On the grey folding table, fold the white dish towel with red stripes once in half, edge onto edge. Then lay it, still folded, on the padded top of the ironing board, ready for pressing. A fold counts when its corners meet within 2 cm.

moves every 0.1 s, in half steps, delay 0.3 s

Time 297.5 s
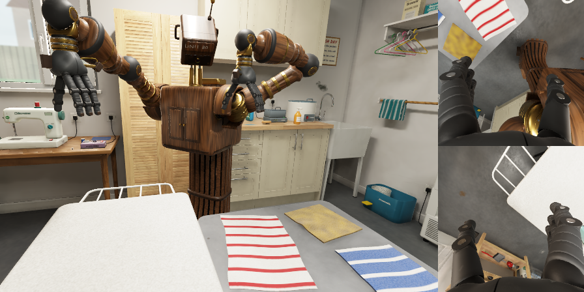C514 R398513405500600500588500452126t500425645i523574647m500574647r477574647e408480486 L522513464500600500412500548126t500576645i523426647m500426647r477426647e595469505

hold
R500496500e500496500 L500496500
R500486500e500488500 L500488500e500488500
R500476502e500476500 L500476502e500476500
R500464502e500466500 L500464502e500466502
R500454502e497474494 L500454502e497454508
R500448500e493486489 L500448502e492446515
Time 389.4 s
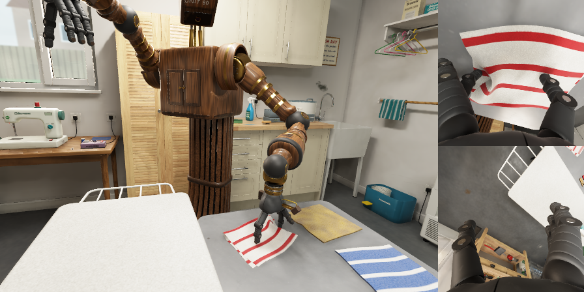C514 R398469405500600500588500452126t500425645i523574647m500574647r477574647e408435487 L545613414500600500423500436104t500562645i523401632m500440647r477398629e585529485

hold
hold
hold
L500502500
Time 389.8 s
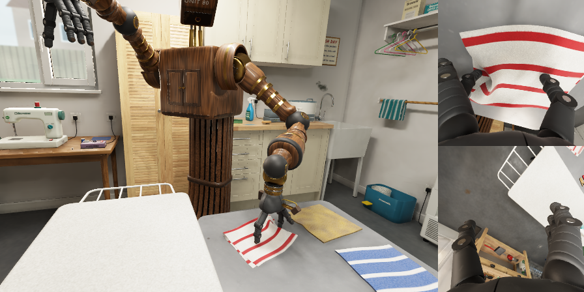C514 R398469405500600500588500452126t500425645i523574647m500574647r477574647e408436486 L545613414500600500423500436105t500562645i523401632m500440647r477398629e585529485

hold
Lt500499500
hold
hold
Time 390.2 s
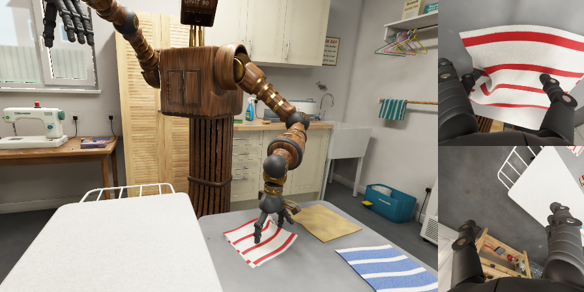C514 R398469405500600500588500452126t500425645i523574647m500574647r477574647e408436486 L545613414500600500423500436105t500562645i523401632m500440647r477398629e585529485

hold
hold
L500504500t500509500m500491499
L498504498t500510500m500489499
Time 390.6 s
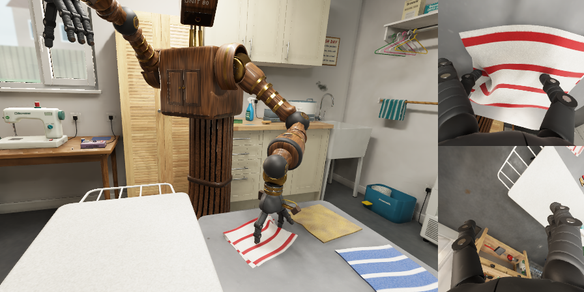C514 R398469405500600500588500452126t500425645i523574647m500574647r477574647e408436486 L545613414500600500423500436105t500562645i523401632m500440647r477398629e585529485

L496502498500498500500t500510499m500489499
R500500500 L494502497t500507499m500493499
L495502495m500498500
L497502496t500502500m500503501
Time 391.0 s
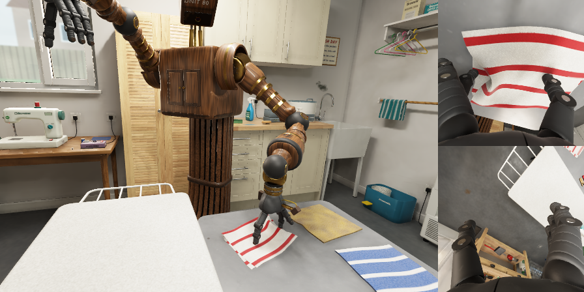C514 R398469405500600500588500452126t500425645i523574647m500574647r477574647e408436486 L545613414500600500423500436120t500569645i523401632m500432646r477398629e584530485

L496502498t500499500m500504501
Lt500498501
hold
Lt500498502i500497497m500502501
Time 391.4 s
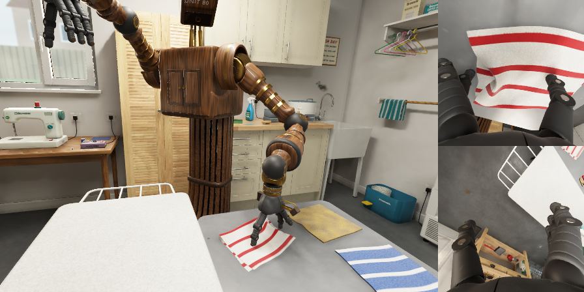C514 R398469405500600500588500452126t500425645i523574647m500574647r477574647e408436486 L544613413500600500424500436126t500574644i523401632m500429646r477398629e583531485

Lt500493502i500498498m500508502r500502502
Lt500489503i500501501m500515503r500506505
Lt500485504i500504503m500521504
Lt500487503i500506504m500518503r500506505
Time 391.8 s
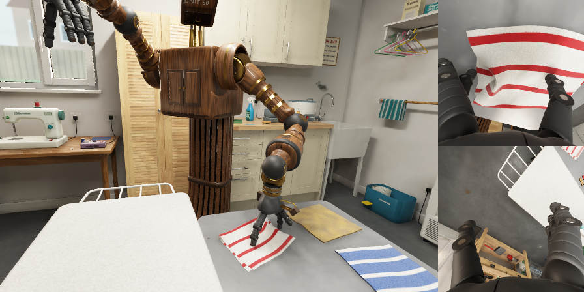C514 R398469405500600500588500452126t500425645i523574647m500574647r477574647e408436486 L544613413500600500424500435124t500573645i523401632m500431647r477398629e583531485

Lt500492501i500506505m500509501r500506505
Lt500497500i500507504m500502500r500507505
Lt500499499i500507504m500499499r500506504
Li500503502r500502501
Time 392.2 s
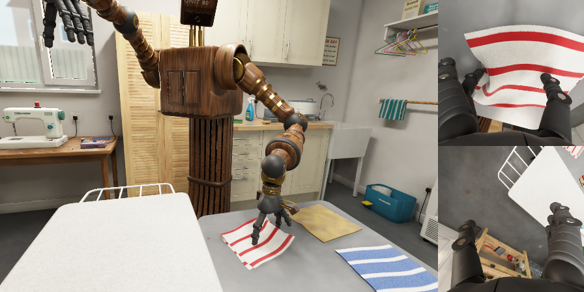C514 R398469405500600500588500452126t500425645i523574647m500574647r477574647e408436486 L544613413500600500423500436103t500564647i523407637m500444649r477404635e583531485

Lm500498499r500501500
L502500500500502500500t500493500i500497498m500506500r500499499
L502490500500504500500t500487501i500499499m500516500r500501501
L502480500500512498500t500481500i500502501m500525499r500505503
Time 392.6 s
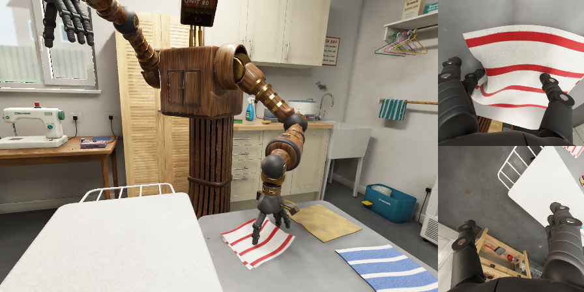C514 R398469405500600500588500452126t500425645i523574647m500574647r477574647e408436486 L544613413500600500423500436102t500563646i523412640m500444648r477410639e583531485

L500470500500524498500t500482500i500506503m500522498r500506504
L498468500502534500500t500481498i500507504m500520496r500505503
L498474498502530500500t500506498i500484488m500487499r500484488
Lt500507498
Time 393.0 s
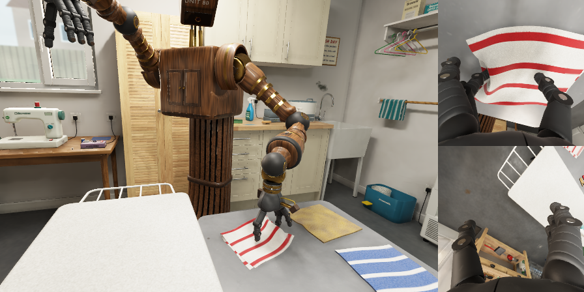C514 R398469405500600500588500452126t500425645i523574647m500574647r477574647e408436486 L544610413501600500419501441070t500550647i523412640m500462648r477413640e584529484

L498496500500504500500t500505499i500485489m500485501
L500500500t500503500i500494495m500493500r500494495
L500500500t500501500m500497500
hold
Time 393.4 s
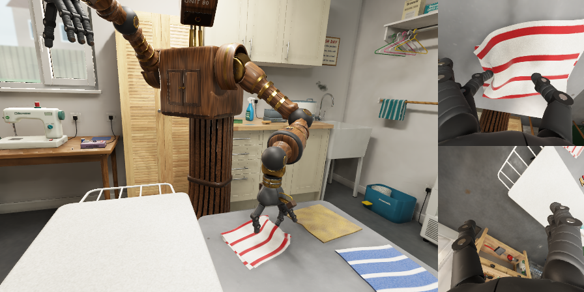C514 R398469405500600500588500452126t500425645i523574647m500574647r477574647e408436486 L544606412501600501411501455073t500548645i523401632m500457647r477401632e587526483

hold
hold
hold
L500502500
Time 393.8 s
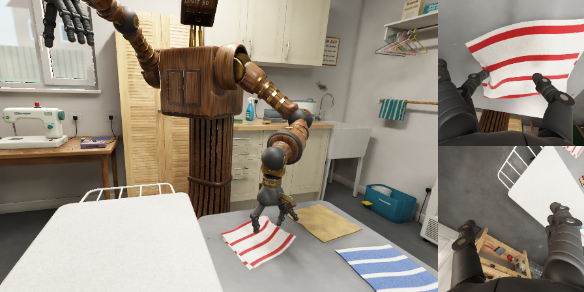C514 R398469405500600500588500452126t500425645i523574647m500574647r477574647e408436486 L543606412501600501410501456078t500549645i523398629m500453647r477397629e587526483

L500504500
L500506500
hold
L500504502
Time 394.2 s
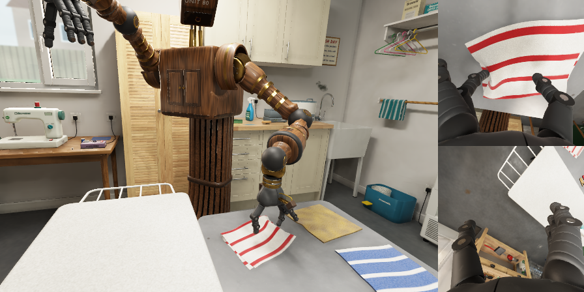C514 R398469405500600500588500452126t500425645i523574647m500574647r477574647e408436486 L543606412501600501410501455078t500549645i523398629m500453647r477397629e586526483

hold
hold
hold
L500488500500516502500
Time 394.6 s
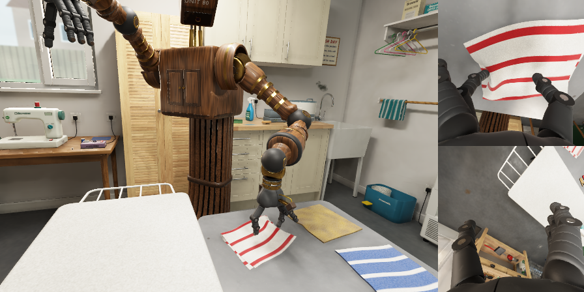C514 R398469405500600500588500452126t500425645i523574647m500574647r477574647e408436486 L543607412501600501410501456078t500549645i523398629m500453647r477397629e586527483

L500478500500532502500
L498476498498536500500
L494480497500536500500
L491484495500536500500
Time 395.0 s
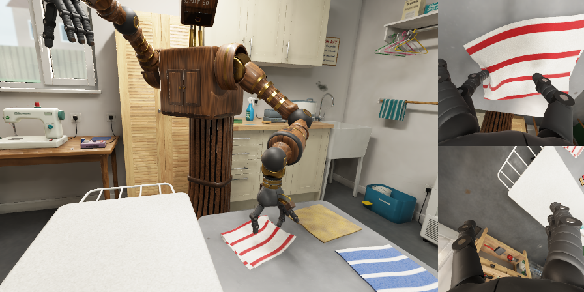C514 R398469405500600500588500452126t500425645i523574647m500574647r477574647e408436486 L543606412500600500407500463078t500549645i523398629m500453647r477397629e586526483

L489490493500536500500
L487494492500536500500
L487498492500536500500
L485500490500536500500
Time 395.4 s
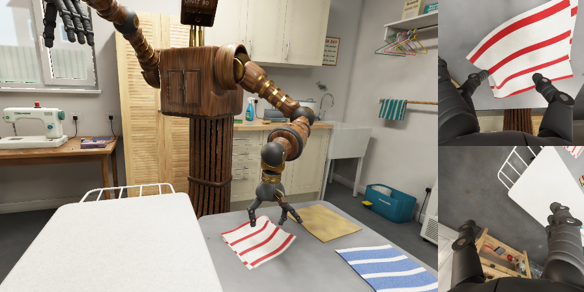C514 R398469405500600500588500452126t500425645i523574647m500574647r477574647e408436486 L542602411500600500401500490078t500549645i523398629m500453647r477397629e588523481

L483500490500536498500
L481500490500536498500
L481502490500536500500
L483506490500536500500
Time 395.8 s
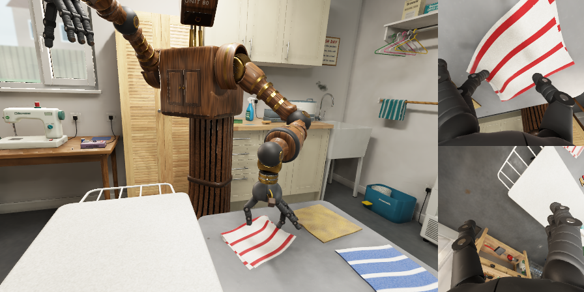C514 R398469405500600500588500452126t500425645i523574647m500574647r477574647e408436486 L539602409501600500402501518078t500549645i523398629m500453647r477397629e584528481

L487508492498536500500
L487510492498536500500
L489512493500536500500
L491514495500536500500
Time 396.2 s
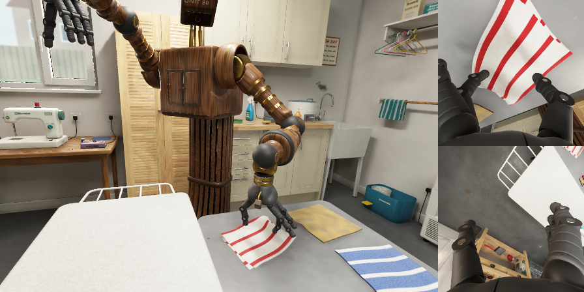C514 R398469405500600500588500452126t500425645i523574647m500574647r477574647e408436486 L535603407501600500410501544078t500549645i523398629m500453647r477397629e579533480

L492516497500536500500
L494518497500536500500
L496518498498536500500
L498516500498536500500
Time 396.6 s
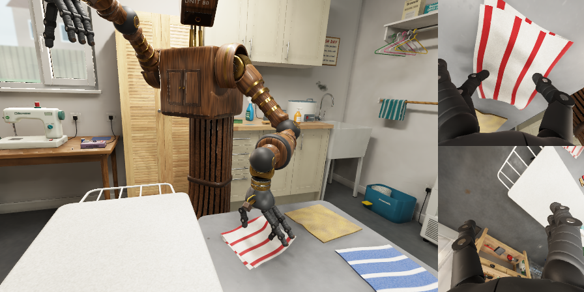C514 R398469405500600500588500452126t500425645i523574647m500574647r477574647e408435486 L533606405501600499426501567078t500549645i523398629m500453647r477397629e574538480

L500514502500536500500
L500512500500536500500
L500512500500534500500
L502508502500520500500
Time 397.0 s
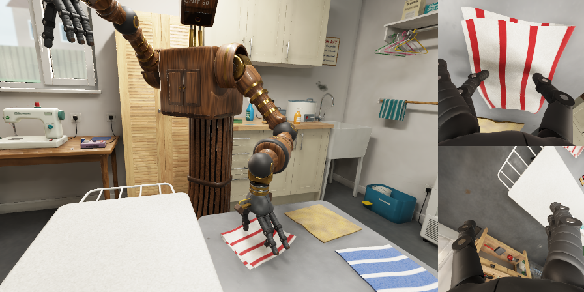C514 R398469405500600500588500452126t500425645i523574647m500574647r477574647e408435486 L532610405501600499447501585078t500549645i523398629m500453647r477397629e571540481

L502504502
L502502500
L500500500500500500500
hold
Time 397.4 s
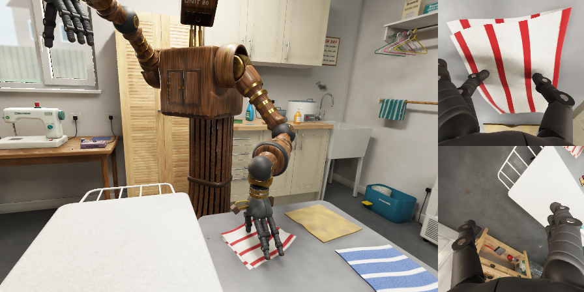C514 R398469405500600500588500452126t500425645i523574647m500574647r477574647e408435486 L532612405500600499465501594078t500549645i523398629m500453647r477397629e570541482

hold
hold
L500502500
L502504500
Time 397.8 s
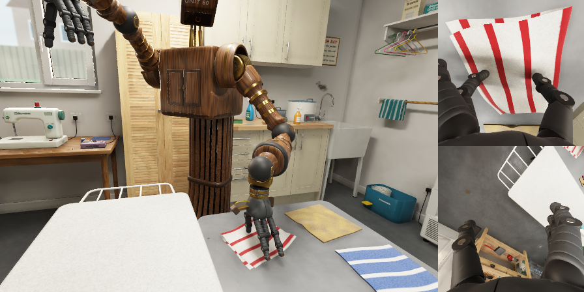C514 R398469405500600500588500452126t500425645i523574647m500574647r477574647e408435486 L532612405500600499465501594078t500549645i523398629m500453647r477397629e570542482

L502504502
L500504502
hold
L500504500t500501500
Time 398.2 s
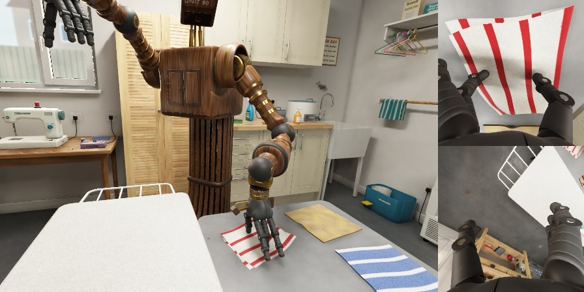C514 R398469405500600500588500452126t500425645i523574647m500574647r477574647e408435486 L532613405500600499465501594078t500549645i523398629m500453647r477397629e570542482

hold
hold
L500504502500498500500
L499504508500488500500t500501500
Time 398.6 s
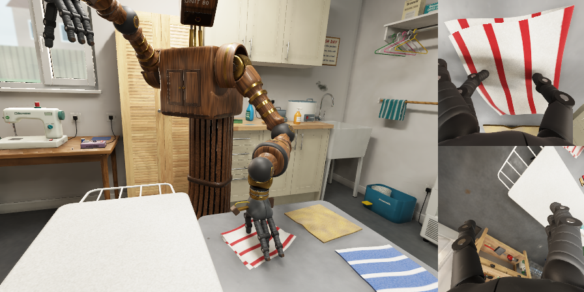C514 R398469405500600500588500452126t500425645i523574647m500574647r477574647e408435486 L532613405500600499465501594078t500549645i523398629m500453647r477397629e569542482

L498504512500476500500
L498504516500470500500
L498504518500468500500
R502498500 L498506518500466500500
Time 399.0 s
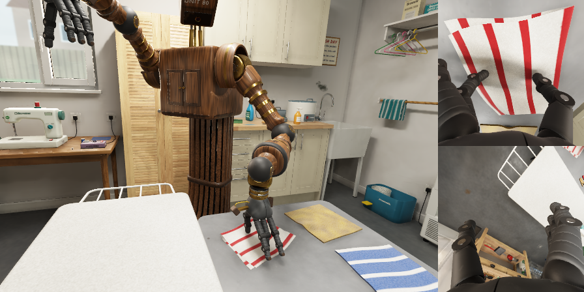C514 R398469405500600500588500452126t500425645i523574647m500574647r477574647e408435486 L532613406501600499460502591079t500549645i523398629m500452647r477397629e570542482

L497504520500466500500t500502500
R502500500 L497504520500466500500
R500504498 L498506516500466500500
L498506518500466500500
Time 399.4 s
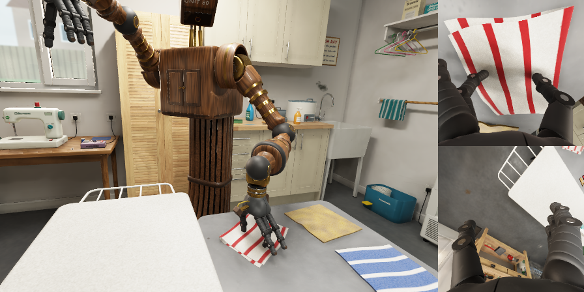C514 R398468405500600500587500452126t500425645i523574647m500574647r477574647e408435487 L531613409501600498439502579079t500548645i523398629m500452647r477397629e571542484

L497504520500466500500t500503500
R500498500 L497504522502466500500
L497506522502466500500
L495506520500466500500m500501500
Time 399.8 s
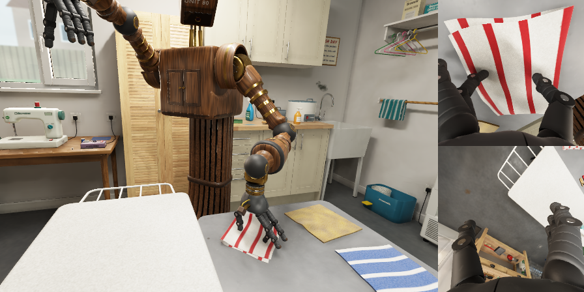C514 R398469405500600500588500452126t500425645i523574647m500574647r477574647e408436486 L531613413501600498421502562079t500548645i523398629m500452647r477397629e572541486

L495504522500466500500
L497504524500466500500
L497504522502466500500
L497506522502466500500
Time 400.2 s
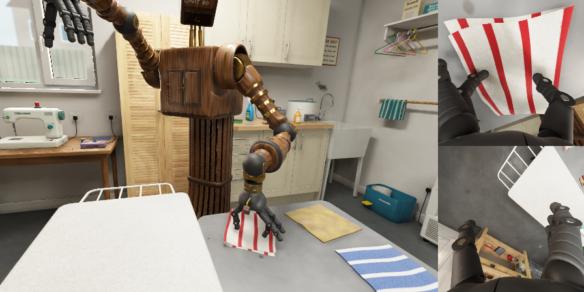C514 R398469405500600500588500452126t500425645i523574647m500574647r477574647e408436486 L530613417501600499408502540079t500549645i523398629m500452646r477397629e574541489

L497506522500466500500
L497506522500468500500t500502501
L497506520502474500500
L498506512502484500500
